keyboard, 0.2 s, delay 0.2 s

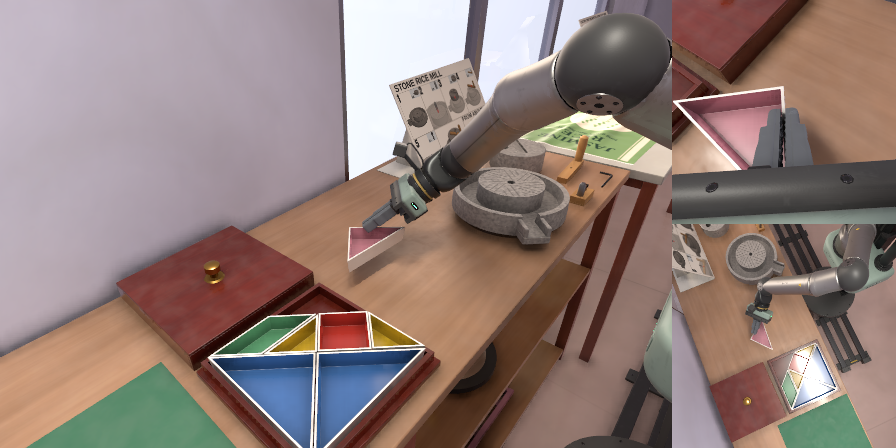R 48 464 747, -78 62 -1, 5 8 100, 3. Base. Camera 554, -2 52 85, 100 5 0

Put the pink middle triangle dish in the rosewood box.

> x3
